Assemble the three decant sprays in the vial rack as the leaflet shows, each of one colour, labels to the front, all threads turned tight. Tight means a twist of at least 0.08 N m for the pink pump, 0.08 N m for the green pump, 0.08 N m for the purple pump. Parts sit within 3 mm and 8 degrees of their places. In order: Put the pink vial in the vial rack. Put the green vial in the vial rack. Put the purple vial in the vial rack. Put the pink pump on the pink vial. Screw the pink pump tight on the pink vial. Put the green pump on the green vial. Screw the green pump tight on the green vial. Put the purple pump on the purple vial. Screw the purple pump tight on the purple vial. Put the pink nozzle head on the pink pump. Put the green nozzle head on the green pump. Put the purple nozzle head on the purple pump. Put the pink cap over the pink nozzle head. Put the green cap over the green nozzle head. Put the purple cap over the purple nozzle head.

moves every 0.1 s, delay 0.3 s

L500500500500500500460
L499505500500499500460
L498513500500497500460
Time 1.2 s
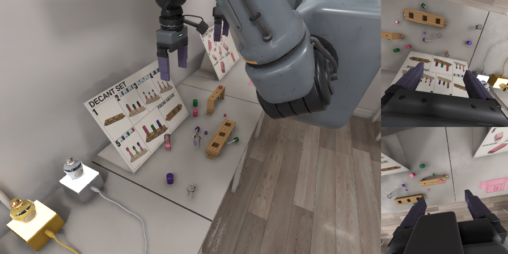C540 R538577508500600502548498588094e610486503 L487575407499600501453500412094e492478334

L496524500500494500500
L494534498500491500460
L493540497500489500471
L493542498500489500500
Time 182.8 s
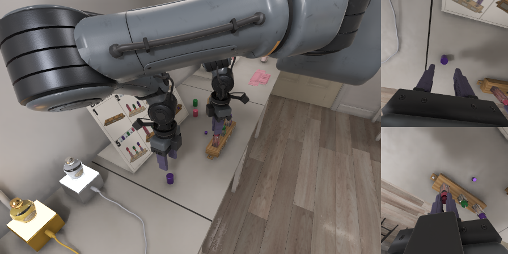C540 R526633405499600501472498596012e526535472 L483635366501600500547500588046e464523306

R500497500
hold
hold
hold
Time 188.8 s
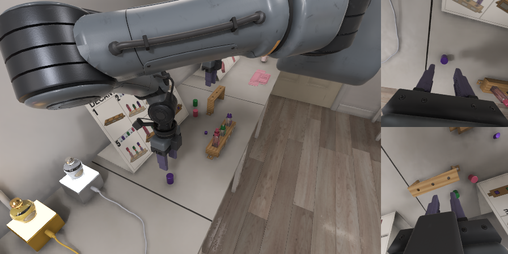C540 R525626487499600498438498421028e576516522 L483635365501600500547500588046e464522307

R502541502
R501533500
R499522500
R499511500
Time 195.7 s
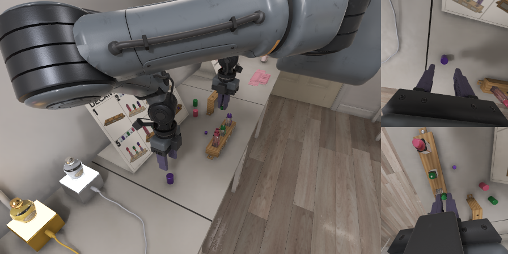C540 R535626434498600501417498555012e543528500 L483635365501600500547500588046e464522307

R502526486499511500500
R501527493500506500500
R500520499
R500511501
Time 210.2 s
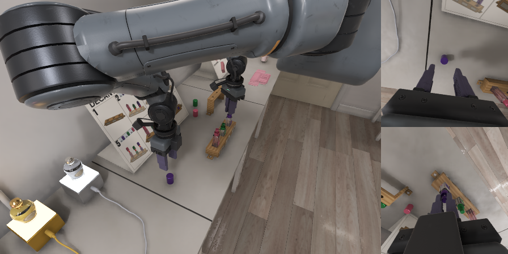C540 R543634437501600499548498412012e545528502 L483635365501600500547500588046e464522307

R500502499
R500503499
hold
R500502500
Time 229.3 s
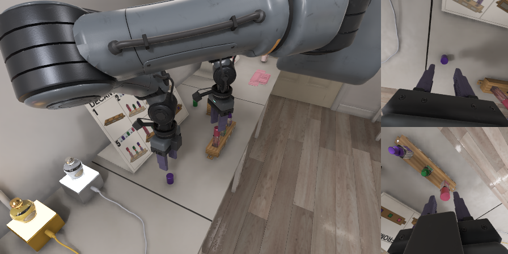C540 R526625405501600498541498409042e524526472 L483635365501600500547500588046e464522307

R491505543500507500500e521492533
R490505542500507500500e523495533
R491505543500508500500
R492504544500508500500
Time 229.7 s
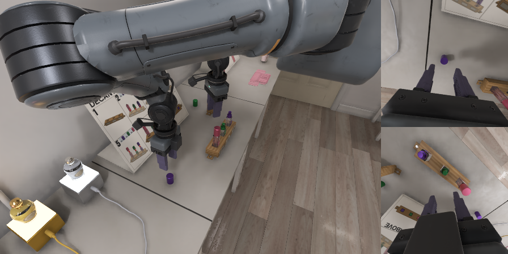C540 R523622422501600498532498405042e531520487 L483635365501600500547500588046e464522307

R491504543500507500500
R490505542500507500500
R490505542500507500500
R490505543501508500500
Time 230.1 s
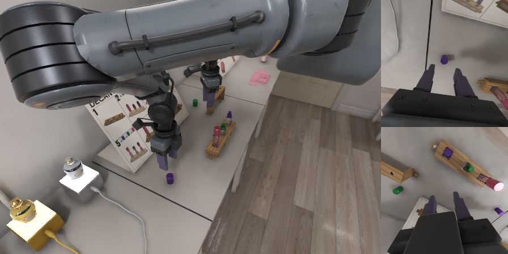C540 R519624441501600498521498402042e542519501 L483635366501600500547500588046e464522307

R490504544501508500500
R489503544500507500500
R489504544500507500500
R490506542500507500500e513498508
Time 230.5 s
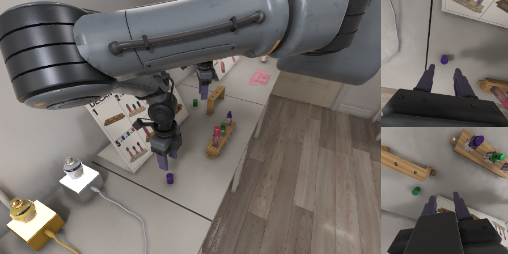C540 R514626460501600498509498400042e553518510 L483635366501600500547500588046e464522307

R492516536500506500500e507504504
R493526527500505500500e500512499
R496535514
R497540504501501501500
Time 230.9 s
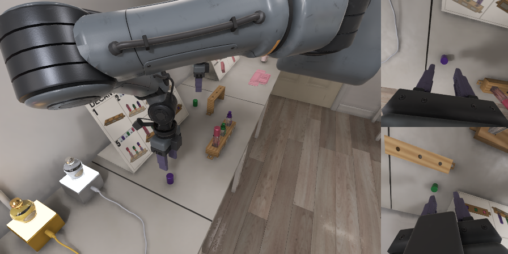C540 R510628479501600498499498400042e560517515 L483635366501600500547500588046e464523307

R499539500
R500533500
R500524501
R500516501
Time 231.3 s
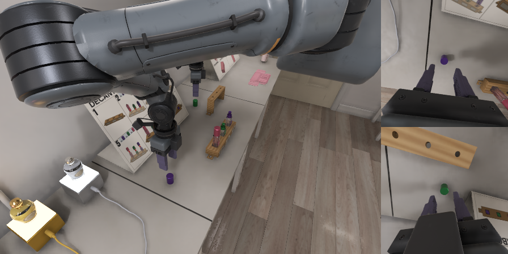C540 R507643487501600498494498400042e558525513 L483635366501600500547500588046e464522307

R499508500e501508499
hold
hold
hold
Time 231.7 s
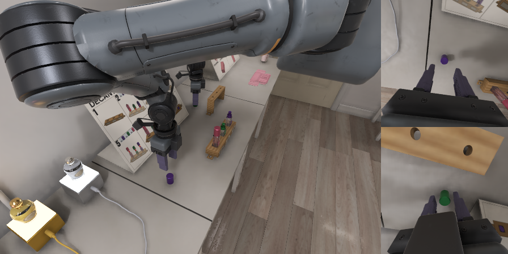C540 R507654487500600498494498400042e556532510 L483635365501600500547500588046e464522307

R500500500
hold
R500500500500500500493
R500500500
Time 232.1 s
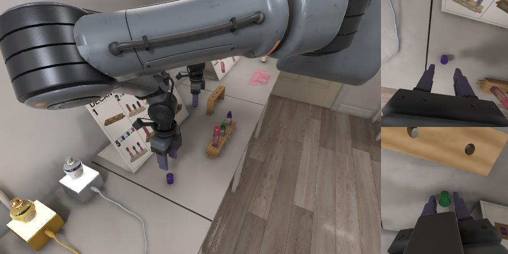C540 R507655487500600499494499400042e557534510 L483635365501600500547500588046e464522307

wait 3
R500500500500500500493
hold
R500500500500500500493
hold
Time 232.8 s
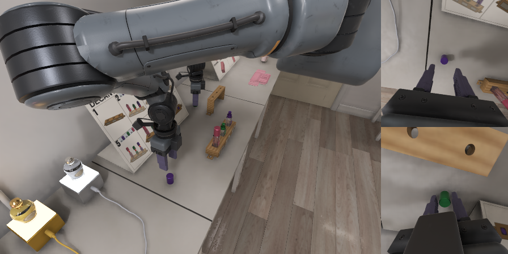C540 R507655487500600499494499400035e557534510 L483635365501600500547500588046e464523307

R500500500500500500493
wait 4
R500494500
R500488500
R500480500
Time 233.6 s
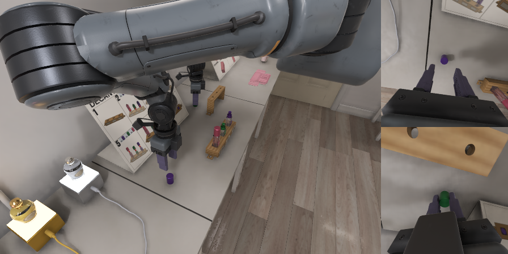C540 R507655487500600499494499400024e557534510 L483635365501600500547500588046e464523307

R501473500
R501466501
R501462499
R502463493499498499500
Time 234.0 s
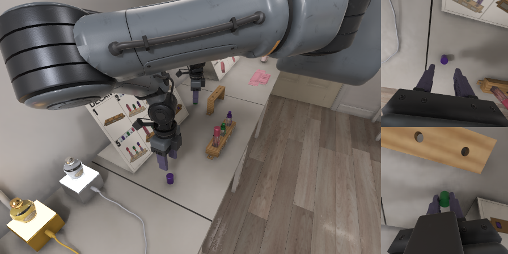C540 R507649487500600498494498400024e558531512 L483635365501600500547500588046e464523307

R505468485500496499500
R511480473500494500500
R514490464500492500500
R516496461500491499500e489497494
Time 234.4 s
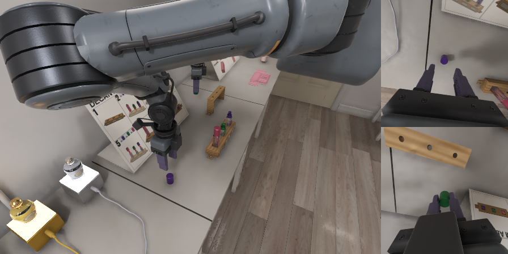C540 R508633486500600498495498400024e562521515 L483635366501600500547500588046e464523307

R516497461500491500500e487499492
R516498462500491500500e487502492
R516498462499491499500e485501491
R515497462499491499500
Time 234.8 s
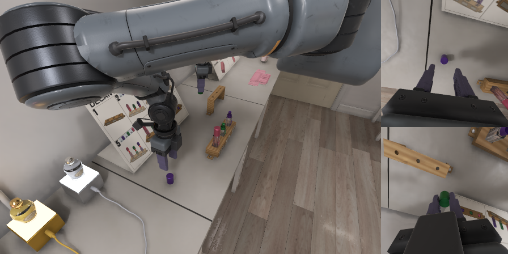C540 R514627472501600499506499400024e560519514 L483635365501600500547500588046e464522307

R516496462500491500500
R517496462500491500500
R517495462500491500500
R516495462500491500500
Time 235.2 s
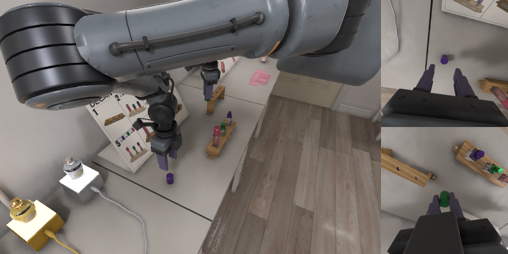C540 R521626455501600498520498402024e553519510 L483635366501600500547500588046e464523307

R516496462500491500500
R515498462500491500500
R515501464500492499500
R511509473500494499500
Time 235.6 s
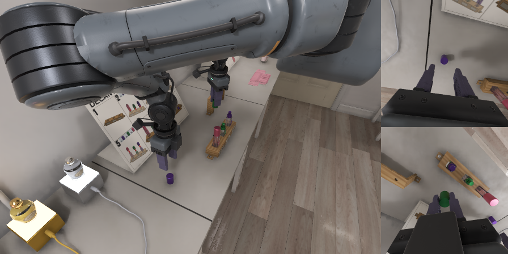C540 R528624438501600499534498406024e543521502 L483635366501600500547500588046e464523307

R506517485500496500500
R503518494
R501514498
R500508499
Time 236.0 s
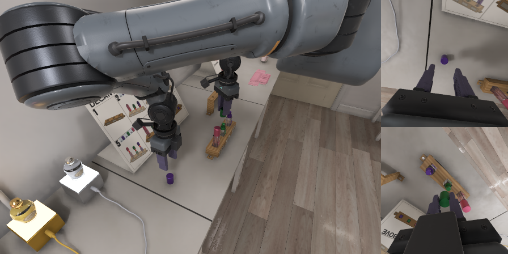C540 R534625423502600499545498410024e534526490 L483635365501600499547500588046e464523307

hold
hold
hold
R500501500500500500490
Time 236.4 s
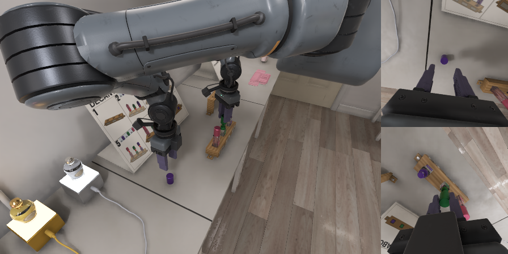C540 R535631421501600499546498411024e533530488 L483635365501600500547500588046e464523307

R501502500
R501504500
R500505500
R500505500
R500505500
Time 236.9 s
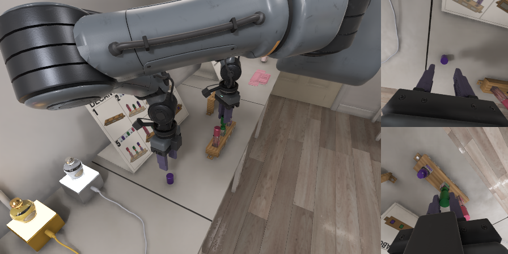C540 R535632421501600499546498411024e533531488 L483635365501600500547500588046e464523307

R499505500
R499505500
R499505500
R500505500
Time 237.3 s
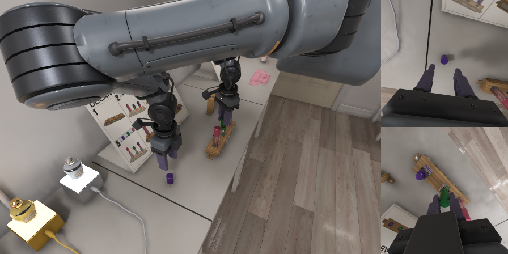C540 R535634421502600499546498411024e533532488 L483635365501600500547500588046e464523307

R500504500
R500503500
hold
hold
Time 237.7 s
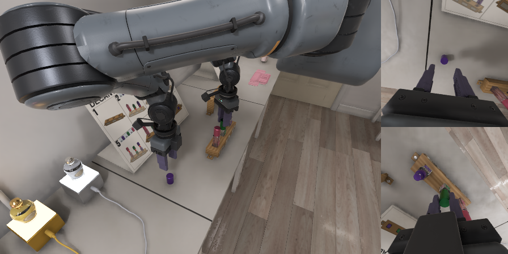C540 R535636421501600499546498411024e534534487 L483635365501600500547500588046e464523307

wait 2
R500501499
R500502499
R500503500
R500504500
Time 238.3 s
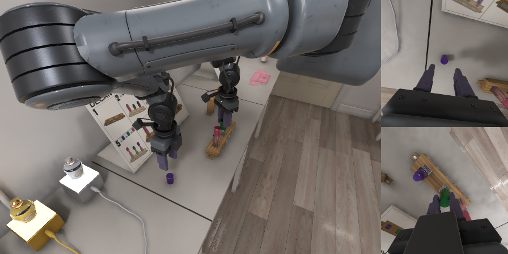C540 R535637421501600499546498411024e534534487 L483635365501600500547500588046e464523307

R500503500
R500503500e499499499
R500503500
R500503500
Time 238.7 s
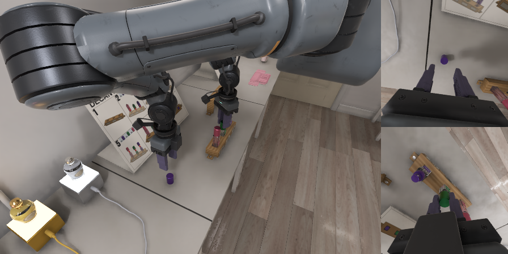C540 R535639421501600499546498411024e534535487 L483635366501600500547500588046e464523307

R501505500
R501506500
hold
hold
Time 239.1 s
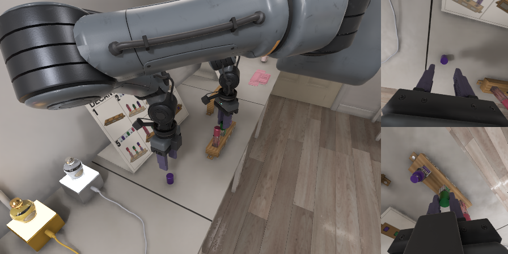C540 R535639421501600499546498411024e534535486 L483635366501600500547500588046e464523307

hold
R501504500
R500502500
R500500501
R500498501
R500497500
R500497500
R500497500
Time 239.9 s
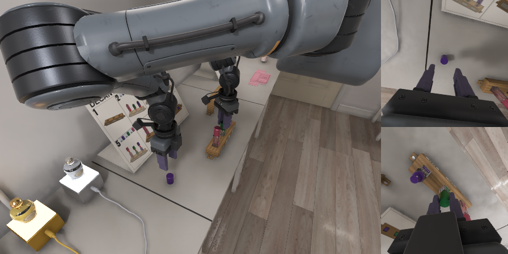C540 R535639421501600499546498411024e534535487 L483635365501600500547500588046e464523307

hold
hold
hold
R500501500
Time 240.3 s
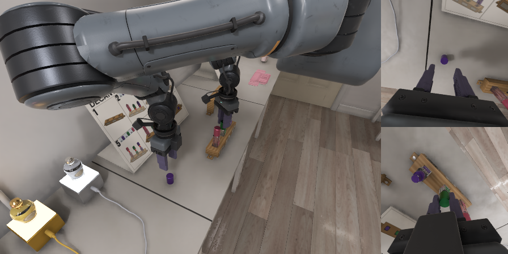C540 R535638421501600499546498411024e534535487 L483635365501600500547500588046e464523307

hold
R500502500
R500503500
hold
R500501500
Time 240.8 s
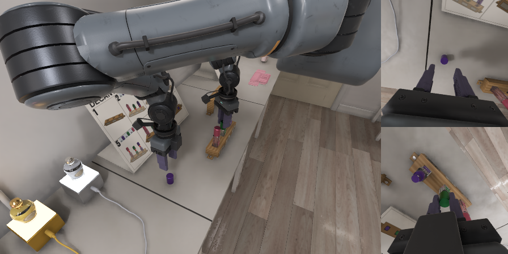C540 R535638421501600499546498411024e534535487 L483635365501600500547500588046e464523307

R500501500
hold
hold
R500500500500500500518
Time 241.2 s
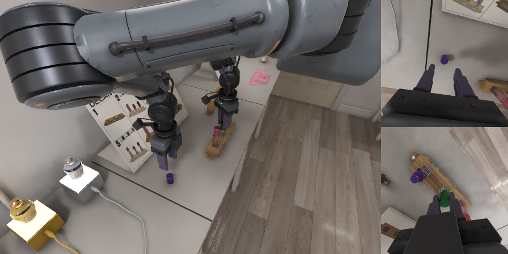C540 R535639421501600499546498411024e534535487 L483635365501600500547500588046e464523307

hold
hold
hold
hold
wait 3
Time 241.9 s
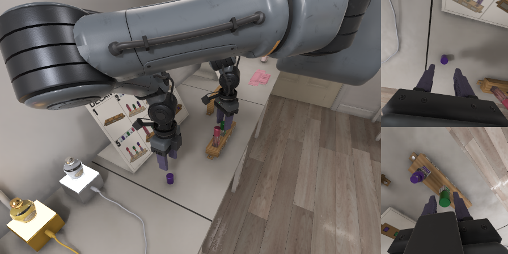C540 R535639421501600499546498411042e534535487 L483635365501600500547500588046e464523307

R500493500
R500483500
R499472501
R500465505500501500500
R502469517500503500500
R504479529500505500500
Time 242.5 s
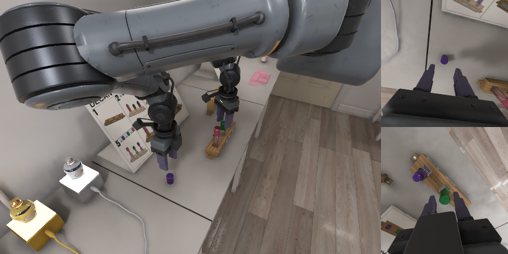C540 R535636421501600499546498411042e533533487 L483635365501600500547500588046e464523307

R506489537500506500500
R507497540500507500500e532488536
R507500540500508499500
R506500540500508499500
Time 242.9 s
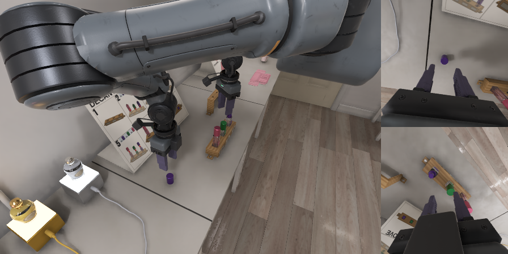C540 R536623428501600499542498409042e537524495 L483635365501600500547500588046e464523307

R507500540500507500500
R508501541500507500500
R507501542500508500500
R507500543500508500500
